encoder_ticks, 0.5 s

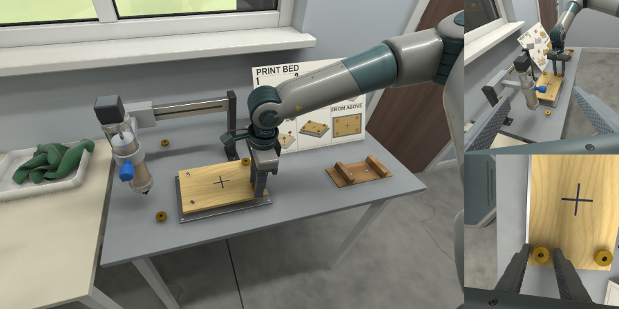R joints 106 39 -118 121 -89 68 -7, 509 -183 56, 0 0 -100, 100 -8 0, 41. L joints 23 66 29 129 -55 83 -10, 402 311 391, 37 -82 -44, -91 -41 0, 110. Torso joints 603. Base. Head -14 44. Camera 134 -18 572, 70 -17 -70, -24 -97 0
3253,2489,704,3425,1040,2824,1974,41,2313,2802,2383,3520,1428,2987,1935,110,603,0,0,2048,1890,2548

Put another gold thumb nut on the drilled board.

3282,2491,734,3433,1088,2832,1641,41,2312,2801,2384,3520,1428,2987,1935,110,603,0,0,2048,1890,2548
